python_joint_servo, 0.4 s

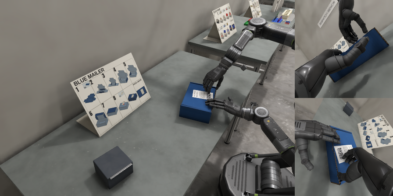R joints 96 33 -106 108 66 -47 33, 460 -33 876, 1 -7 -100, 62 79 -5, 47, tips 15 18 125, 22 84 126, 4 77 125, -12 76 121, -27 79 110. L joints -1 23 -46 120 -62 -52 71, 421 83 812, 73 -1 -68, -68 4 -73, 63, tips 116 -42 49, 23 -118 118, 3 -120 123, -15 -116 120, -31 -112 97. Torso joints 266. Base. Camera 428 1034 1550, 31 -74 -60, -92 -39 1
right.servo_j([1.677, 0.579, -1.846, 1.890, 1.157, -0.814, 0.571])
right.gripper.move(0.047)
right.move_thumb(0.015, 0.018, 0.125)
right.move_index(0.022, 0.084, 0.126)
right.move_middle(0.004, 0.077, 0.125)
right.move_ring(-0.012, 0.076, 0.121)
right.move_little(-0.027, 0.079, 0.110)
left.servo_j([-0.010, 0.402, -0.810, 2.092, -1.077, -0.909, 1.244])
left.gripper.move(0.063)
left.move_thumb(0.116, -0.042, 0.049)
left.move_index(0.023, -0.118, 0.118)
left.move_middle(0.003, -0.120, 0.123)
left.move_ring(-0.015, -0.116, 0.120)
left.move_little(-0.031, -0.112, 0.097)
torso.move(0.266)
base.move(0.000, 0.000, 0.000)

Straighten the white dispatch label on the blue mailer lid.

right.servo_j([1.674, 0.570, -1.853, 1.883, 1.164, -0.822, 0.565])
right.gripper.move(0.045)
right.move_thumb(0.014, 0.017, 0.124)
right.move_index(0.021, 0.077, 0.126)
right.move_little(-0.028, 0.079, 0.109)
left.servo_j([-0.009, 0.402, -0.806, 2.085, -1.040, -0.915, 1.234])
left.gripper.move(0.047)
left.move_index(0.022, -0.110, 0.122)
left.move_middle(0.009, -0.107, 0.127)
left.move_ring(-0.012, -0.115, 0.118)
left.move_little(-0.031, -0.111, 0.097)
